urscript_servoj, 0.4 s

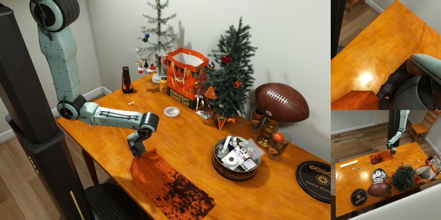R joints 58 -12 104 15 -112 -142, 218 -175 824, -1 -21 -98, 4 98 -21, 0, tips 21 54 146, 30 66 152, 6 62 150, -16 59 145. Torso joints 793. Camera -247 -813 1759, 55 54 -64, 70 -71 0
servoj([1.0130, -0.2151, 1.8172, 0.2591, -1.9538, -2.4850])
rq_move(255)
set_thumb([0.021, 0.054, 0.146])
set_index([0.030, 0.066, 0.152])
set_middle([0.006, 0.062, 0.150])
set_ring([-0.016, 0.059, 0.145])
set_torso([0.793])

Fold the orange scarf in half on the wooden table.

servoj([0.9959, -0.2185, 1.6953, 0.3724, -1.9706, -2.4639])
rq_move(254)
set_thumb([0.023, 0.080, 0.133])
set_index([0.026, 0.042, 0.141])
set_middle([0.006, 0.053, 0.145])
